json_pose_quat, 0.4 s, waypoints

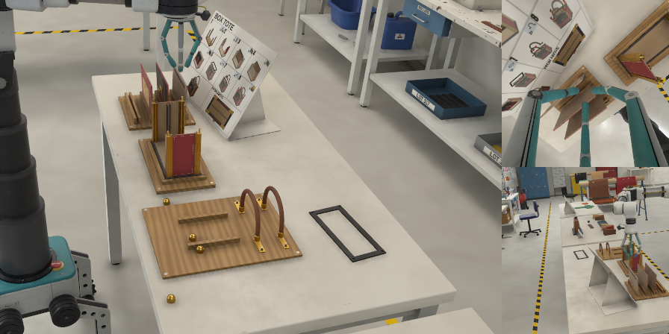R 517 -31 188, 1 0 -100, -98 -17 -1, 30, tips 0 -21 199, 18 11 200, -19 11 199. Base. Camera -89 -1647 909, 41 75 -53, 90 -43 8
{"arm": {"position": [0.517, -0.031, 0.188], "rotation": [0.005, -0.766, 0.643, -0.003], "gripper": 0.030, "thumb": [0.000, -0.021, 0.199], "index": [0.018, 0.011, 0.200], "middle": [-0.019, 0.011, 0.199]}, "base": [0.000, 0.000, 0.000]}

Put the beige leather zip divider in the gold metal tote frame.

{"arm": {"position": [0.541, 0.041, 0.179], "rotation": [0.002, -0.673, 0.739, -0.001], "index": [0.019, 0.011, 0.200]}}
